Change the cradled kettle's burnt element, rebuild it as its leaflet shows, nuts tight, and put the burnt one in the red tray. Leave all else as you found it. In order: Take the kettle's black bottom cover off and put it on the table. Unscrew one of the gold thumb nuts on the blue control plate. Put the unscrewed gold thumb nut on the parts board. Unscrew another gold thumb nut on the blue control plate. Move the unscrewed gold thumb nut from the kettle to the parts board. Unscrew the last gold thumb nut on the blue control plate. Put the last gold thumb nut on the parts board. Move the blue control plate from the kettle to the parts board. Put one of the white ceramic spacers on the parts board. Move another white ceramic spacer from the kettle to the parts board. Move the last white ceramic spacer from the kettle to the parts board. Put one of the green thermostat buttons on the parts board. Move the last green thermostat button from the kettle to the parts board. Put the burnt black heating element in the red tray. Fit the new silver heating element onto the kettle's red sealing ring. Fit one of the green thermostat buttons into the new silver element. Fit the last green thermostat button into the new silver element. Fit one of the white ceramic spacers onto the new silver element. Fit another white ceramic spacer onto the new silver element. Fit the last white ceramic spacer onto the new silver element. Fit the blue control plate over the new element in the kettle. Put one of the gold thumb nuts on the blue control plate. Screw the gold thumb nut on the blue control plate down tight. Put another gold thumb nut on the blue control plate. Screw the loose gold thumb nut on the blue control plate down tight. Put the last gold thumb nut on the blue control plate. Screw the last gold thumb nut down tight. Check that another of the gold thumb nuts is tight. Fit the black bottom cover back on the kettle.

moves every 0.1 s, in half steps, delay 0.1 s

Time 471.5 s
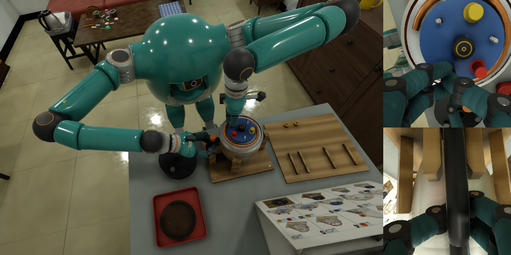C557 R501664331582554516481500598000t500505640i512507644m488504643e380614329 L516638341500600500474499403000t500502644i512496646m488497646e582581376

L499514496500622500500t500495498i500506498m500505498e507530485
L499514496501622501500t500493497i500507498m500506498e504528484
L499514496501622501500i500508497m500507497e504526487
L497514497500620500500e502518490
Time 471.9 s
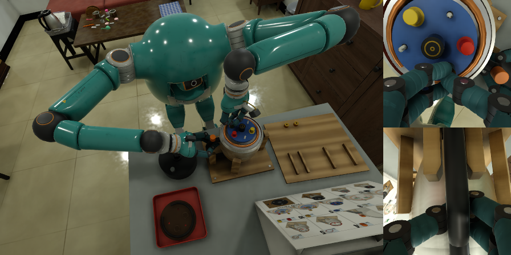C557 R501664331582554516481500598000t500505641i512507644m488504643e380614329 L516638341499600500413499450000t500502644i512496646m488497646e583585374

L497512497500620500500t500492496m500508497e502518490
L497512497500622500500t500495498i500506498m500505498e503522489
L496512496501622501500t500494497i500507498m500507498e503528486
L496512496503622500500t500497499i500504499m500504499e502528484
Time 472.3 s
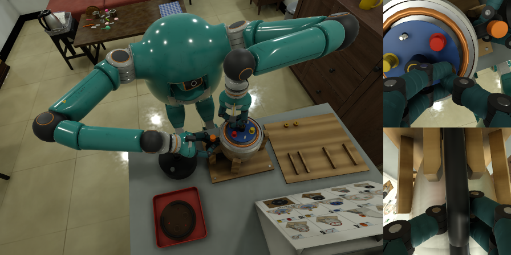C557 R501664331582554516481500598000t500505641i512507644m488504643e380614329 L516638341500600499407500536000t500502644i512497646m488497646e584588372

L496512499501620501500t500495498i500506498m500506498e502526487
L496512499501620501500t500498499i500502499m500502499e502526487
L496512499500622500500i500503499e500528486
L496512499500622500500t500497499m500503499e500530486
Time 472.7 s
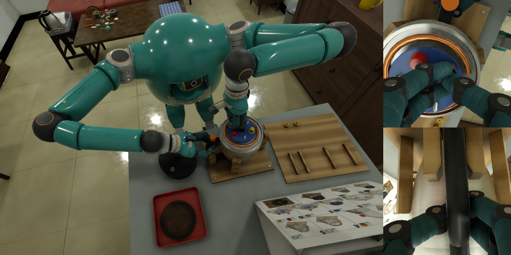C557 R501664331582554516481500598000t500505640i512507644m488504643e380614329 L516638340500600500480500598000t500503644i512497645m488498646e584594369

L496512499503622500500t500494497i500505498m500505498e499526487
L496512499503622500500t500493497i500506498e497528486
L497512500501620501500i500507498m500506498e499530487
L497512500500622500500m500506498e502528490
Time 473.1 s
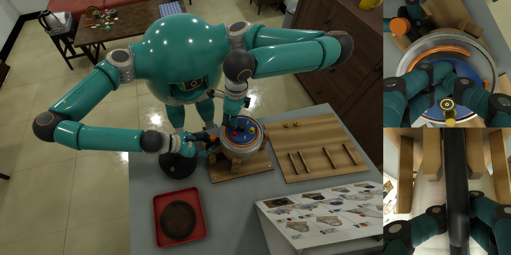C557 R501664331582554516481500598000t500505640i512507644m488504643e380614329 L516638340500600500563500577000t500503644i512497645m488498645e584598367

L497506500501604499500t500496499i500504499m500503499e500520492
L500494500501558499500t500498500i500502500m500501500
L500486500
Lt500499500i500501500m500501500
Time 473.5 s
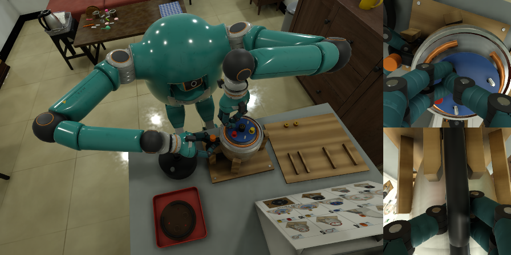C557 R501664331582554516481500598000t500505640i512507644m488504643e380614329 L516638340500600500592500540000t500503645i512497646m488497646e583600366

L497494500t500501500i500500499m500500499
Lm500500499
Lt500500499i500501499
Lt500494497i500505498m500505498
Lt500492496i500507497m500507497
L497500500500482500500i500507497
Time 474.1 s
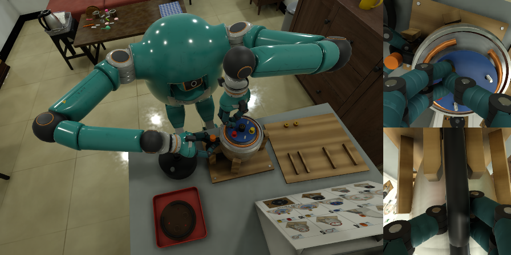C557 R501664331582554516481500598000t500505640i512507644m488504643e380614329 L516636340500600500592500540000t500503644i512497646m488497646e583600366

L494498500500436500500t500494497i500505498m500505498
L494496500500398500500
L494496500500384500500t500494498e500474511
L497498500499382499500t500495498
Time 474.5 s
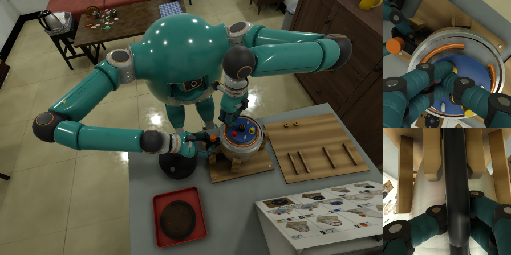C557 R501664331582554516481500598000t500505640i512507644m488504643e380614329 L516636340500600500559500581000t500503644i512497646m488497646e583596367

L497500500500382497500m500504498e501474513
L497500500500382500500t500497499i500503499m500503499
L497498500500382500500
L499500501500382500500e503478514
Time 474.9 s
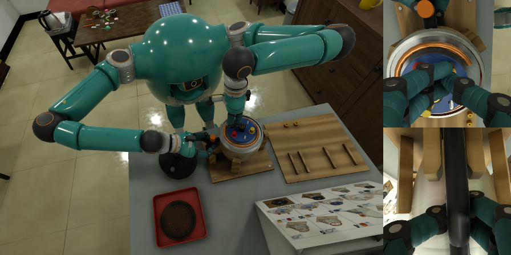C557 R501664331582554516481500598000t500505640i512507644m488504643e380614329 L516636340500600500474500597000t500503645i512497646m488497646e583592370

L497500500499380499500t500498499i500502499m500502499
L497500500500382497500t500499499
L497500500500382500500e498478513
L497498500499380499500t500497499i500503499m500503499
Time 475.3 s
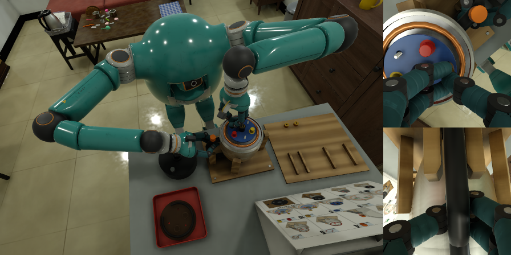C557 R501664331582554516481500598000t500505640i512507644m488504643e380614329 L516636340500600500409500541000t500503645i512497646m488497646e583587372

L496498501499382499500t500496498i500504498m500504498e494472514
L497500500500382500500
L497500500500382500500t500497499i500503499m500503499
L497500500500382497500t500496498i500503498e494478511
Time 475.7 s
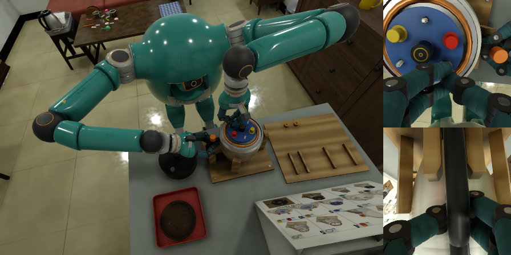C557 R501664331582554516481500598000t500505640i512507644m488504643e380614329 L516636340499600500411499455000t500503644i512497646m488497646e582582375

L497500500500382497500
L497498500499382499500t500497499i500503499
L497498500500380500500t500496498i500504499m500504498e494476514
L496500501500380500500
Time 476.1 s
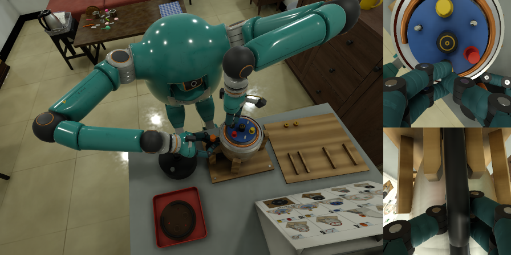C557 R501664331582554516481500598000t500505640i512507644m488504643e380614329 L516636340500600500479500402000t500503645i512497646m488497647e581577378

L497500500500382497500t500498499i500503499m500502499
L497500500500382497500m500502499e489474514
L497498500499380499500
L497498500500382500500t500497499m500503499
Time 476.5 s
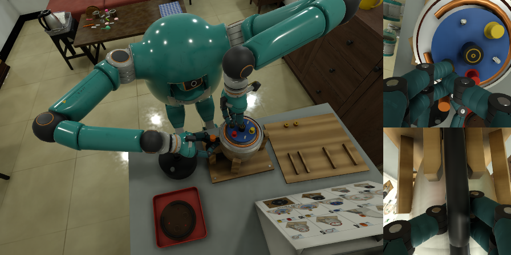C557 R501664331582554516481500598000t500505640i512507644m488504643e380614329 L516636340500600500563500422000t500503645i512497646m488497646e578572380

L499500501500384500500e497492506
L497502500499384499500
L497508500500384497500t500498499i500502499m500502499
L496514501501398499500t500499499m500501499
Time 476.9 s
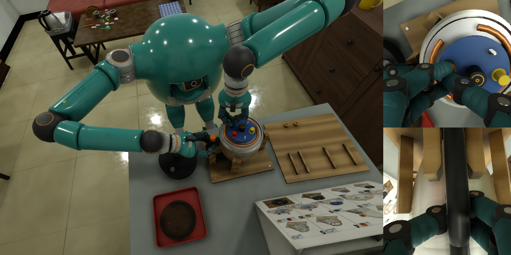C557 R501664331582554516481500598000t500505640i512507644m488504643e380614329 L516636340500600500600500499000t500503645i512497646m488497647e577569382

L497520500500442500500
L497520500500496500500t500497499m500502499
L499522501500556500500t500493497i500505498m500505498
L499526501500600500500t500491496i500506497m500506497
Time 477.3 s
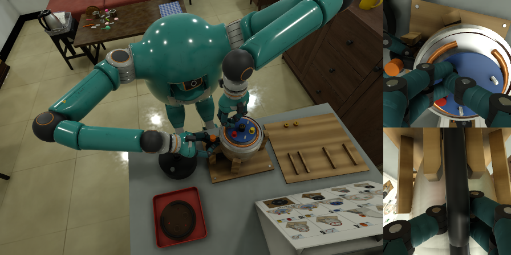C557 R501664331582554516481500598000t500505640i512506644m488504643e380614329 L516638340500600500595500531000t500504644i512497646m488497646e576568382

L500526500503618500500e520546472
L500526497503622500500i500507497m500506497e517546472
Rt500526478 L500524497503622500500m500506498e513538479
L500524497501622499500t500492497i500507498e510532482
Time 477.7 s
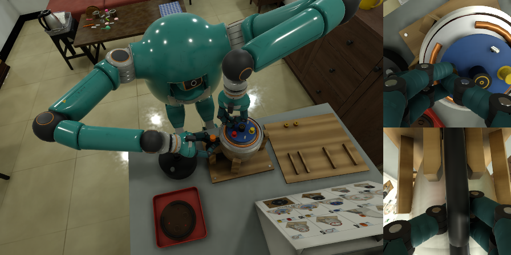C557 R501664331582554516481500598000t500505640i512506644m488504643e380614329 L516639341500600499589500454000t500502643i512497645m488498645e580575378

L499524496503622500500t500496499i500505499m500504499e507530482
Rt500526479m500478487 L499524496501622501500t500497500i500503500m500502500
L497524497501622501500t500497499i500504499
L499524496501622499500t500496499i500505499m500503499
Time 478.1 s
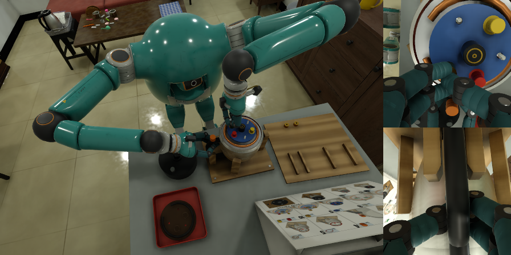C557 R501664331582554516481500598000t500505641i512506644m488504643e380614329 L516639341499600499509499400000t500502644i512496645m488499645e582581375

L499524496501622499500t500494498i500507498m500505498e506526486
L499524496501622501500m500505498e506526489
L499524496501622501500m500506497e507530487
L499524496503622500500t500496498i500507499m500505498e506528486
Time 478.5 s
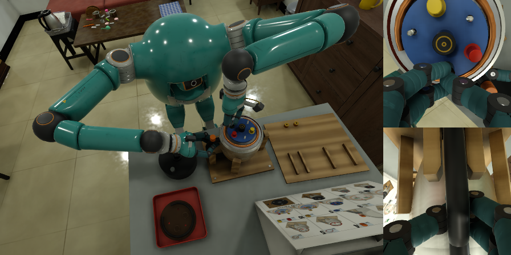C557 R501664331582554516481500598000t500505641i512506644m488504643e380615329 L516639341500600499437499423000t500501644i512495645m488498646e582584374

L499524496503622500500t500495498i500507498e504520490
L499524496501622501500t500494497i500508498m500505498e504524490
L499524496501622501500i500509498e504530487
L497524497503624500500t500493497e504532484
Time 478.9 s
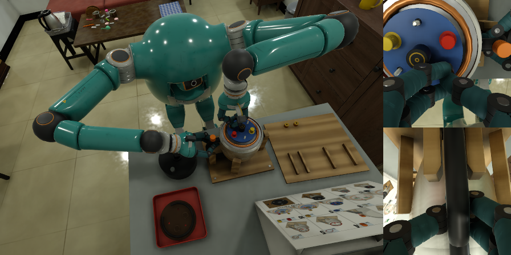C557 R501664331582554516481500598000t500505641i512506644m488504643e380615329 L516639341500600499400500500000t500501643i512496645m488499645e583587372

L497524497503622500500m500505498e500532483
L496524499503622500500t500494497i500507498e503532486
L494524500503622500500e503532486
L497522500503624500500i500507497e503534486
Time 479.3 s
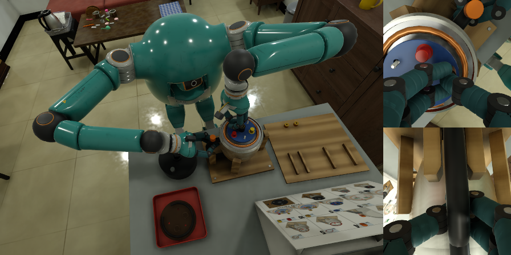C557 R501664331582554516481500598000t500505641i512506644m488504643e380614329 L516639340500600499447501585000t500500643i512496646m488499644e584593369

L499522499503622500500t500494498i500509497m500506499e500532486
L499520499501622499500t500495498i500508497m500504499e500532486
L499520499501622499500t500495499e502532487
L499522499503622500500t500497499i500506497m500502499e502528490
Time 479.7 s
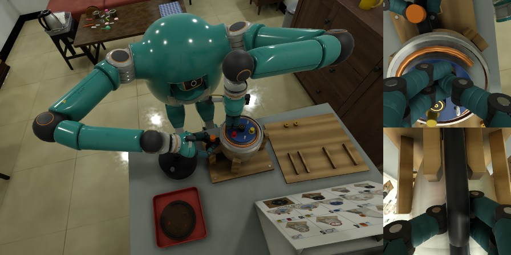C557 R501664331582554516481500598000t500505641i512507644m488504643e380614329 L515639340500600499532501595000t500500642i512497646m488500644e583598367

L500522500503622500500t500495498i500507497m500503499
L500516500501606499500t500494498i500508497m500505499
L500498497501562499500m500504499
L500486497
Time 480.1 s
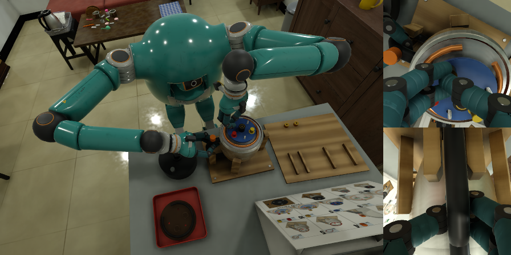C557 R501664331582554516481500598000t500505641i512506644m488504643e380615329 L516639341500600499590500544000t500501643i512496646m488499644e583602365

L499486499t500497499i500505498m500502499
L497492500500502500500t500499500i500502499m500501500
L497498500t500499500
Lt500500499m500501500
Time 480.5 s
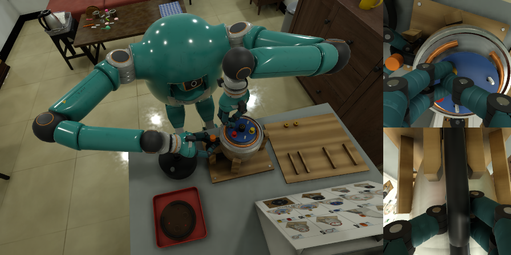C557 R501664331582554516481500598000t500505641i512507644m488504643e380614329 L516637340500600500592500540000t500502644i512497647m488498646e582601365

Lt500501500i500501499m500501500
L497498500500494500500m500500499
L497492500499468501500t500504501i500497500m500496500
L497486500499440501500t500511501i500491500m500490500e501478510
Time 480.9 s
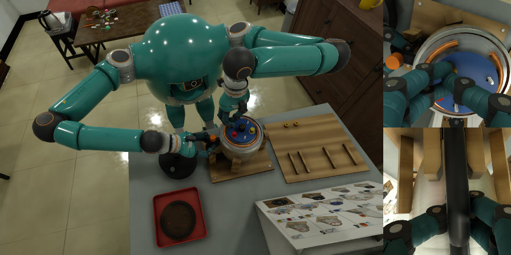C557 R501664331582554516481500598000t500505641i512507644m488504643e380614329 L516636340499600500587501549000t500503644i512496646m488497646e583600365

L497488500497416503500t500514501i500488500m500487501e504472516
L497492500496400501500t500512501i500489500m500489501e507476516
L497496500496392501500e506478514
L497498500496402501500
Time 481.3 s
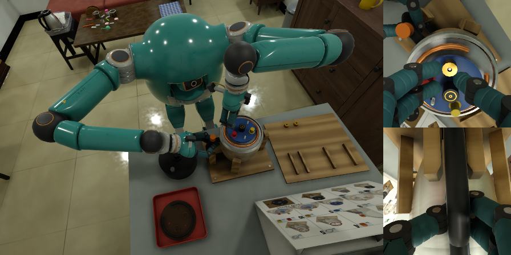C557 R501664331582554516481500598000t500505641i512507644m488504643e380614329 L516634340499600497544503590014t500516645i512485646m488485647e583596368

L497498500497442500500
hold
L497500500500498500500
hold
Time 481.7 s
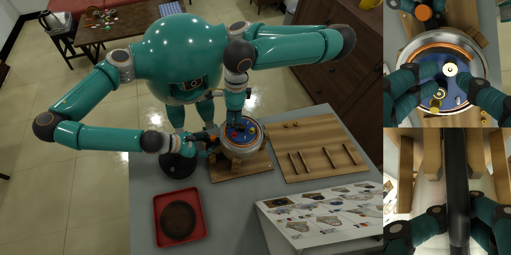C557 R501664331582554516481500598000t500505641i512507644m488504643e380614329 L516634340499600495509505599017t500518645i512483646m488484647e584593369

L499504501
L500516506
L501528510497500500500
L501536507
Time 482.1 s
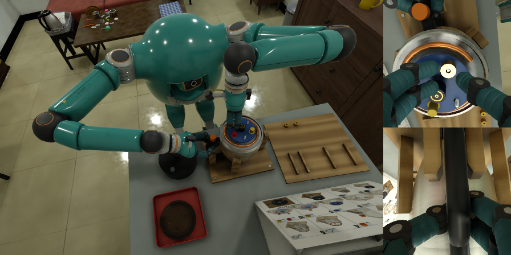C557 R501664331582554516481500598000t500505641i512507644m488504643e380614329 L516637341499600494509506599017t500518645i512483646m488484647e585595370

L499532504
L497518500
L497506500
hold
